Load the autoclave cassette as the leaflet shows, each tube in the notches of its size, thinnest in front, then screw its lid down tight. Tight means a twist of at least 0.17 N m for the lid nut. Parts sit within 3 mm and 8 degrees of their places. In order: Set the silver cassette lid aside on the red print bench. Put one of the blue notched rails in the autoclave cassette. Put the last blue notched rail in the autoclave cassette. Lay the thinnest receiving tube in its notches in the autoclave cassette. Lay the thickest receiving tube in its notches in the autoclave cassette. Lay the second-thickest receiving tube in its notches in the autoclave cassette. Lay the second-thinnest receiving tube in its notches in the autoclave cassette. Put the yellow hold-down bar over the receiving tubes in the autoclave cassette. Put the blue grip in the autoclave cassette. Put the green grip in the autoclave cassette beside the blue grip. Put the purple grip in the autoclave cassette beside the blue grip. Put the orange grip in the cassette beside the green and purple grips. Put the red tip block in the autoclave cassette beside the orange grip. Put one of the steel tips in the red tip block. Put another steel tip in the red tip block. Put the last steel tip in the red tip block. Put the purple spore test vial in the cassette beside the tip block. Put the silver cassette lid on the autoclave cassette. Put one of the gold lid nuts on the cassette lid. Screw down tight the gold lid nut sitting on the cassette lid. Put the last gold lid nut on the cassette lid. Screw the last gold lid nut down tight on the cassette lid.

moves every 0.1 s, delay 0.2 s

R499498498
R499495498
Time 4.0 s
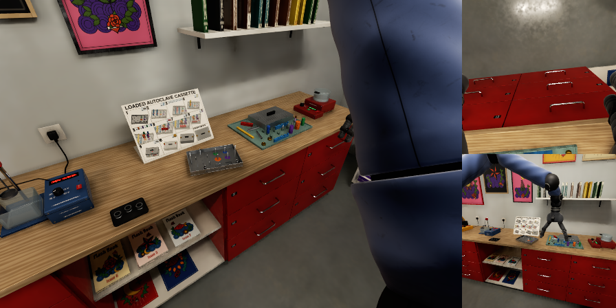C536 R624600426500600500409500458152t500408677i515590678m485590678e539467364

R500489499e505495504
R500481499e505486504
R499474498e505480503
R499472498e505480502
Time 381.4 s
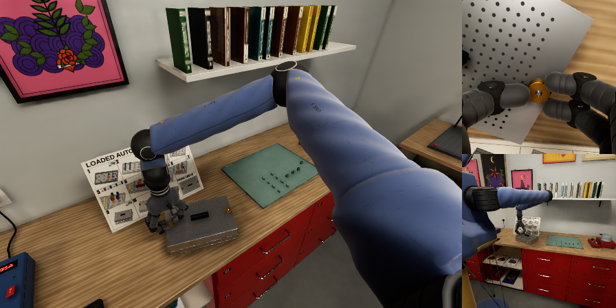C536 R443673375500600500419500441013t500480658i515515660m485515661e541548397

R499499500500530500500e497489499
R499499500500530500500
R499499500500530500500e501503500
R500499500500530500500
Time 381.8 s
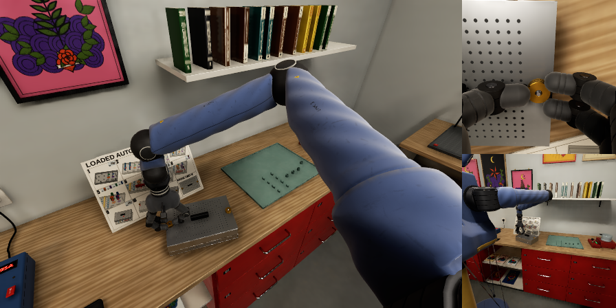C536 R443673375500600500402500481013t500479658i515515660m485515661e540547397

R500500499500530500500
R500500499500530500500e500500500
R500500500500525500500e497487499
R500500500500513500500
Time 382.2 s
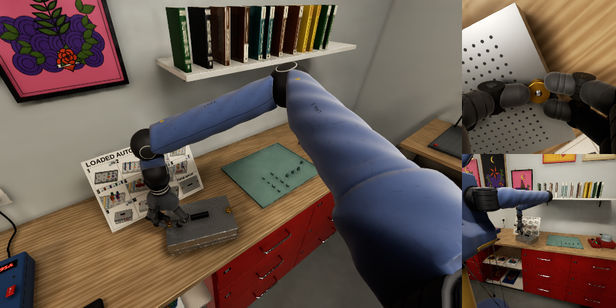C536 R443672375500600500403500524013t500479658i515514660m485515661e541549397

R499499499500499500500e500503500
hold
R500499499
hold
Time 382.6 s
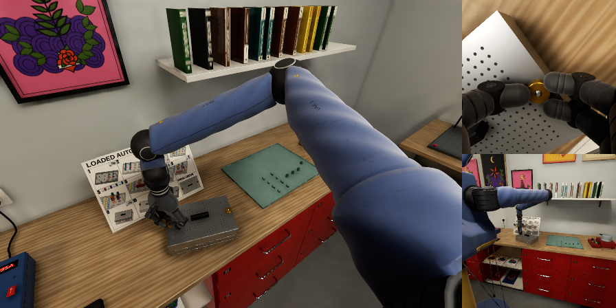C536 R443673375500600500407500537013t500479658i515514660m485515661e540546397

hold
Rt500513493i500488492m500486492
Rt500506498i500494497m500494497
R499499499t500499500i500501500m500501500
Rt500498500i500502500m500502500
Rt500497500i500503500m500504500
Rt500496500i500505500m500505500
Rt500491502i500511500m500509500
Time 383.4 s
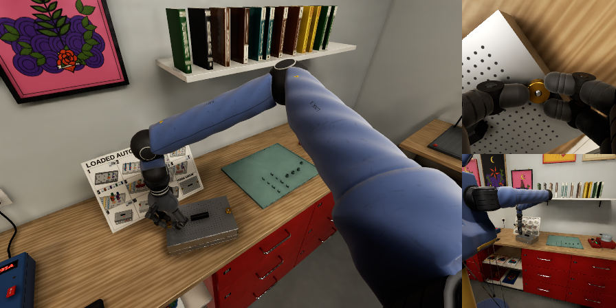C536 R443673375500600500407500537015t500478658i515515660m485516661e540547397

Rt500494500
R500498498t500498500
Rt500502499m500502499
Rt500502500
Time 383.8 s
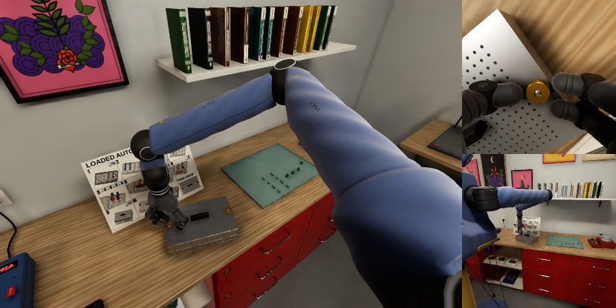C536 R443673375500600500407500536031t500471659i515524660m485524661e540547397

hold
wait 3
R500494498
R500488498
R500484499
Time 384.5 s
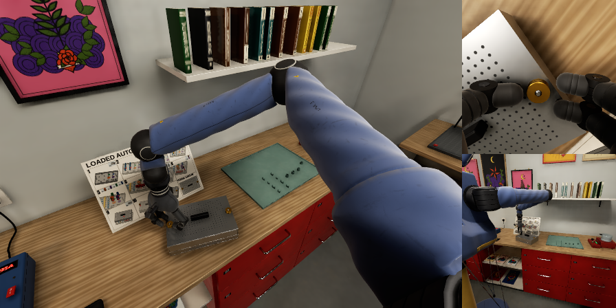C536 R443673375500600500407500536031t500473659i515526660m485526660e540546397

R499482499e500483498
R499485499e497478497
R499489498e496480497
R500494498e498489498
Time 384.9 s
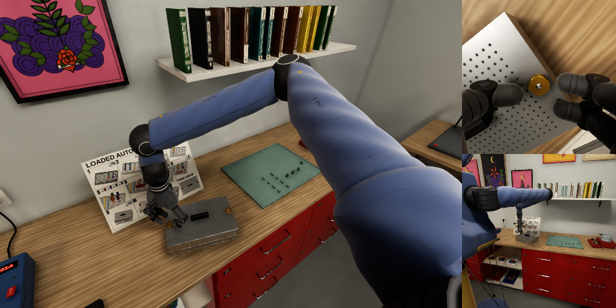C536 R443667375500600500407500536031t500473659i515526660m485526660e541542396

hold
R500499499
hold
hold
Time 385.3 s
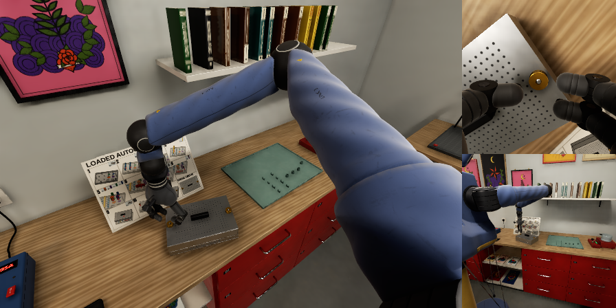C536 R443664375500600500407500536031t500473659i515526660m485526660e540535395

Rt500496504i500504503m500504504
Rt500480515i500520514m500520515
Rt500462520i500543520m500544520
Rt500447513i500554512m500554512
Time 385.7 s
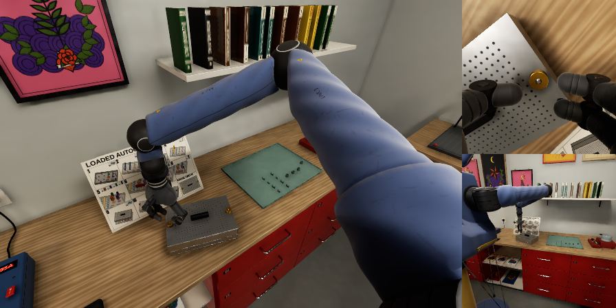C536 R443664375500600500407500536037t500470662i515529663m485529663e540535395

Rt500458503i500537503m500537503
Rt500476497m500517498
Rt500491497i500509498m500509498
hold
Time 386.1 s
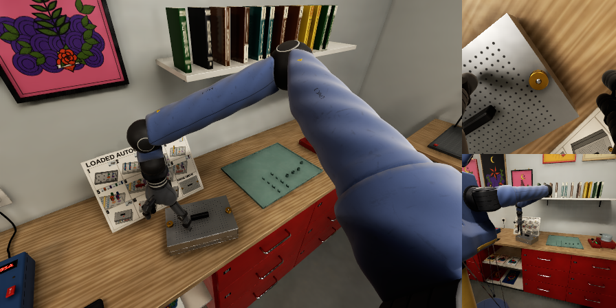C536 R443664375500600500407500536148t500414679i515584679m485584680e540535395

Rt500501499i500500499m500500499
R499496498t500510500i500489500m500489500
R499493498t500513500i500488500m500488500
R500491499500496500500t500512500i500489500m500489500
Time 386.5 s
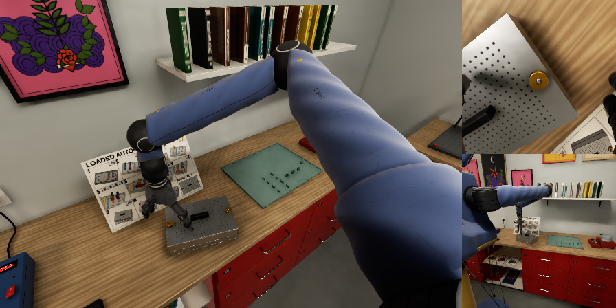C536 R443664375500600500407500536152t500411676i515587678m485587678e540535395

R501491499500490500500t500508500i500489500m500489500
R500491499500484500500t500506500i500489500m500489500
R499492499500481501500t500505500i500489500m500489500
R500494500500480501500t500506500i500489500m500489500e503493499
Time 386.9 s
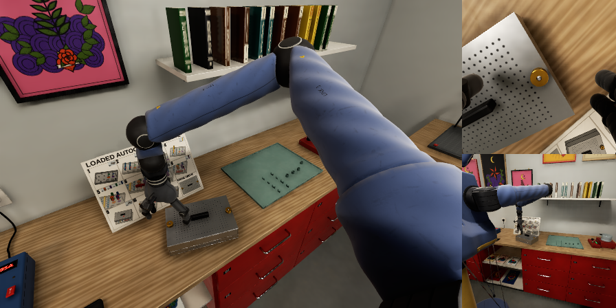C536 R443661375500600500404500527123t500426677i515571678m485571678e540533395

R501496500500479501500t500507500i500489500m500489500e503493499
R500499500500479501500t500508500i500489500m500489500e501496499
R499502500500479501500t500509500i500489500m500489500
R500504500500479501500t500509500i500488500m500488500
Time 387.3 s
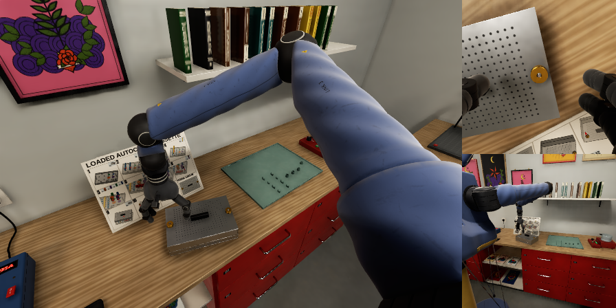C536 R443660375499600499400499497102t500433677i515557678m485558678e541530395

R500505500500480501500t500509500i500488500m500488500
R500505499500480501500t500509500i500488500m500488500
R500505498500479501500t500509500i500488500m500488500e500499500
R500505498500481501500t500511500i500488500m500488500
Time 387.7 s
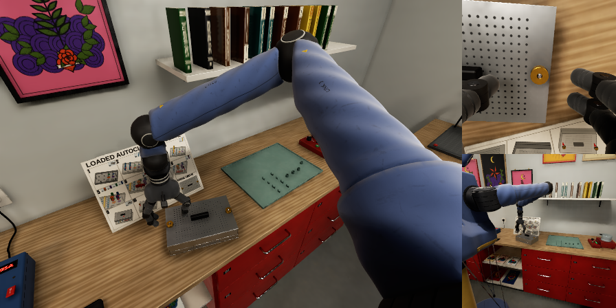C536 R443662376497600498405497468076t500444677i515543678m485543678e542530394

R499506499500483501500t500512500i500494500m500494500
R499507499500489500500t500512500i500494500m500494500
R500507499t500513500m500496500
R500506498t500502499i500498499m500498499
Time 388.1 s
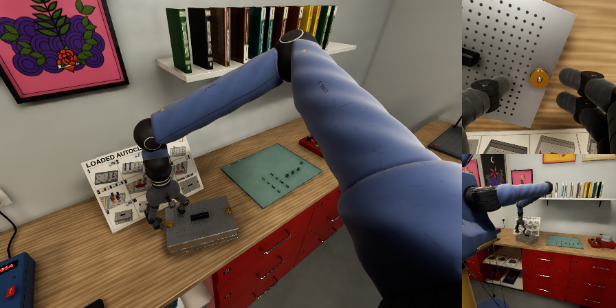C536 R443665376497600497417496444051t500458677i515531678m485532678e541530394

R500504498t500509498i500492498m500492498
Rt500505500i500499500m500499500
Rt500510498i500494499m500494499
Rt500499501i500503501m500503501
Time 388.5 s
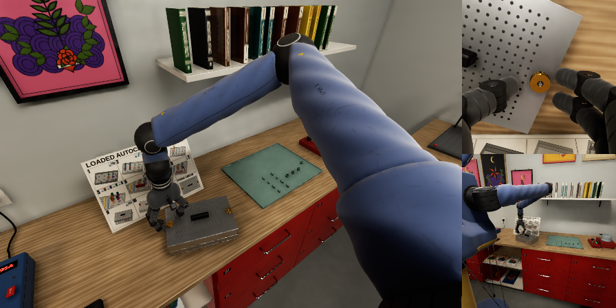C536 R443668375497600497418496443035t500468676i515525677m485525677e540531395

Rt500499501
Rm500503501
R500501499
R500502499
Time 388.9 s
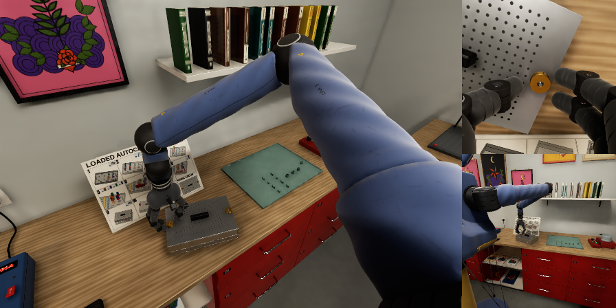C536 R443668375497600497418496443034t500470677i515527678m485527678e540532395

R500503498
R500503498
hold
hold
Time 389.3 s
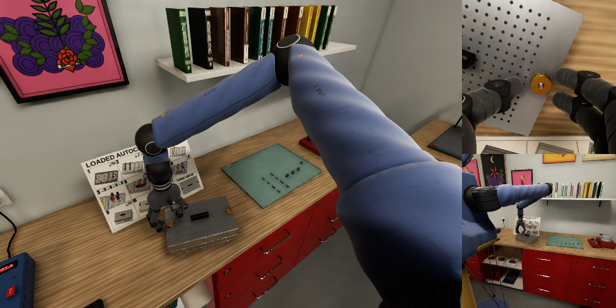C536 R443669375497600498418496443034t500471677i515527678m485527678e540532395

Rt500505500i500495500m500494500
hold
Rt500505500i500495500m500494500
Rt500505500i500495500m500494500
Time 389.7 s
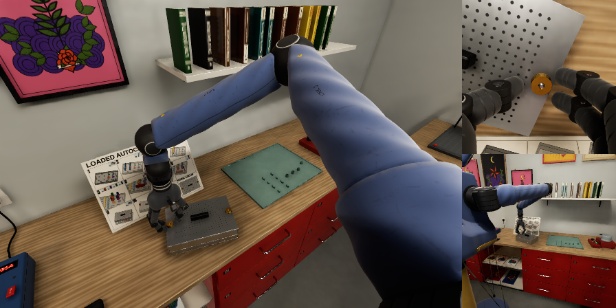C536 R444669376497600498418497443030t500472677i515525678m485525678e540532395

Rt500505500i500495500m500494500
Rt500505500i500495500m500494500
Rt500505500i500495500m500494500
Rt500505500i500499500m500500499
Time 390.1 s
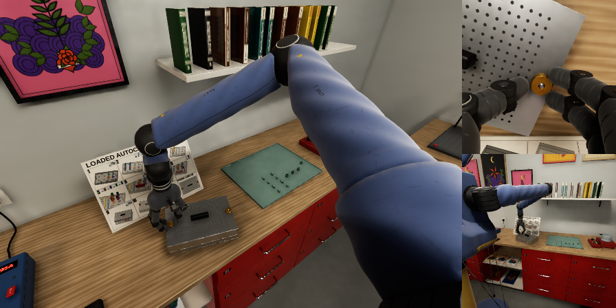C536 R443669376497600498418497443018t500478677i515519678m485518679e540532395

Rt500501500i500498499m500497499
Rt500511495i500490496m500489496
Rt500521490i500482492m500481492
Rt500526487i500478490m500478490
Ri500479491m500481491
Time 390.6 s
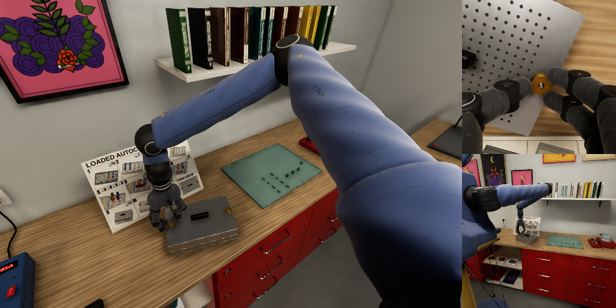C536 R443669376497600498418497443013t500481676i515517678m485515678e540532395

R500503497500503500500t500518492i500482493m500486494
R501504498500506500500t500515493m500485493
R501504498500507500500
R501504498500507500500t500516492i500482492m500484492
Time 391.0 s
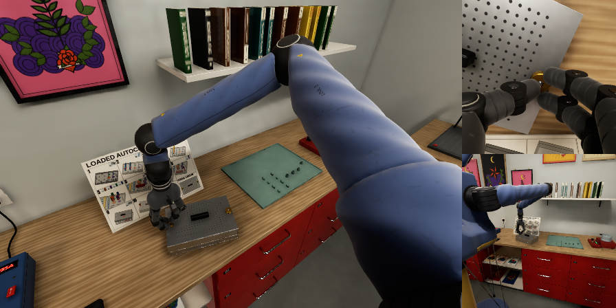C536 R443668376497600498417496444000t500490672i515514676m485509676e540532395

R501504498500506500500
R501504498499505500500
R501504498499504500500e502504501
R500504498500503500500e499502500
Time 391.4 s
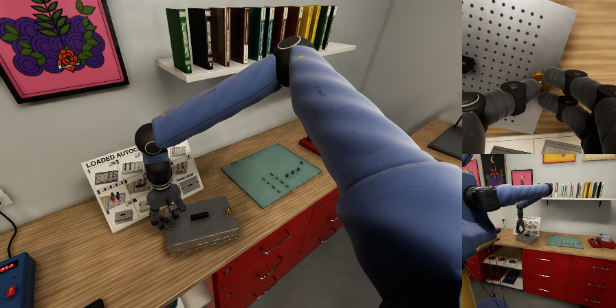C536 R443668376497600499413496451000t500490672i515514677m485510676e541533395

R500504498500503500500
R500504498500503500500
hold
R500504498500502500500
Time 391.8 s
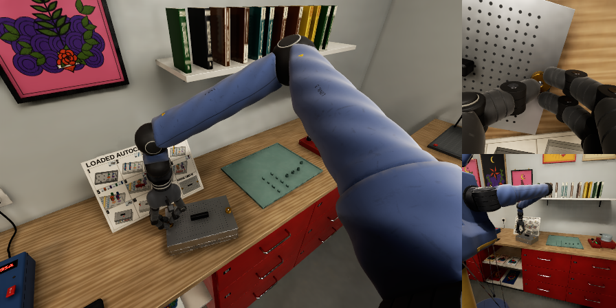C536 R443668376496600498411496454000t500490672i515514677m485510677e540532395

hold
hold
hold
hold
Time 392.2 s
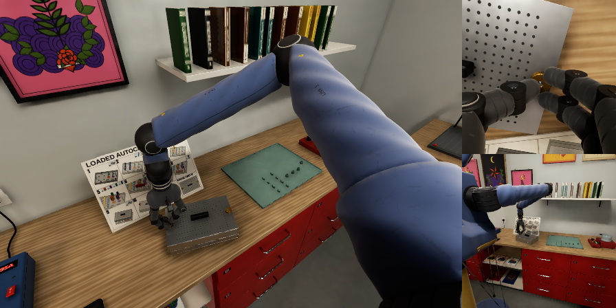C536 R443668376497600499411496455000t500490672i515514677m485510677e540532395

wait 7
R500503498t500515492i500483492m500484492
R500502498t500506497i500492496m500494496
Rt500491502i500505500m500508500
R500500498t500482504i500513501m500516501
R500493498t500480505i500514502m500518503
R500484497t500482505m500511502
R496475493500499500500t500495501i500504501m500504501
R491471486500496500500t500497500i500504500m500504500
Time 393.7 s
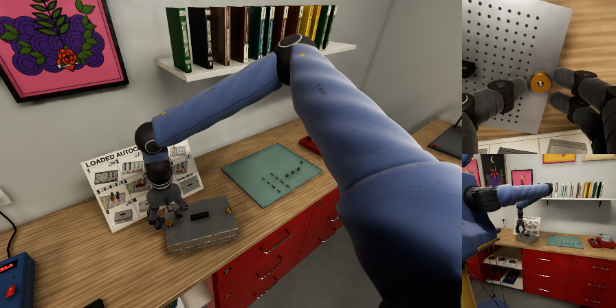C536 R444666375497600498410496456031t500472676i515525678m485525678e541532395

R481473473501487499500t500491499i500512500m500512500e478481494
R472478461501477499500t500484500i500518500m500518500e463480491
R466484453501471499500e453483489
R468491452501470498500e452488488
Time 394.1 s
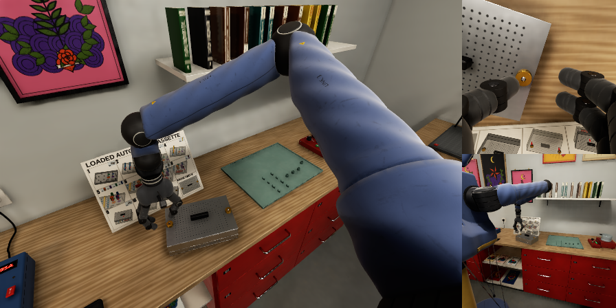C536 R438656368497600499417497445049t500463677i515534678m485534678e538525393

R472494457501472498500i500503500e455491488
R476496463501475499500e461493488
R480496470500482500500e470496490
R483497476500489500500
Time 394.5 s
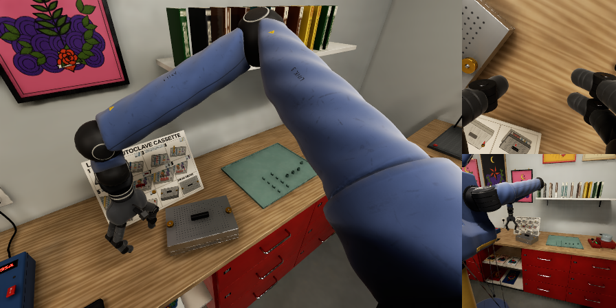C536 R426652350500600500446500416070t500453677i515545678m485545678e518519388

R488497484500495500500
R492498489500498500500
hold
hold
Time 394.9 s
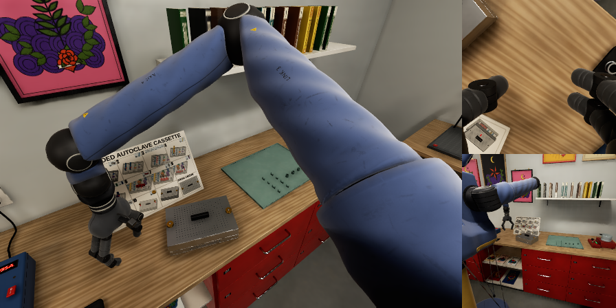C536 R420651341500600500459500409070t500453677i515545678m485545678e507517384

R500499499
hold
hold
hold
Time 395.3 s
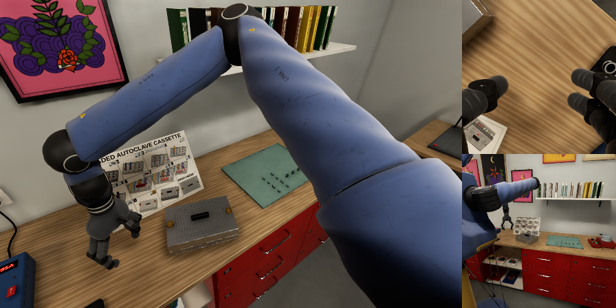C536 R420651340500600500459500409070t500453677i515545678m485545678e506517384

hold
hold
hold
hold
